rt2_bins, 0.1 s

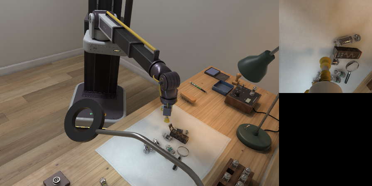R 896 341 54, 11 14 -98, 25 96 16, 40. Camera 1595 85 668, -82 14 -56, 6 99 15

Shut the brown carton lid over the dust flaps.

0 132 133 127 119 135 128 0
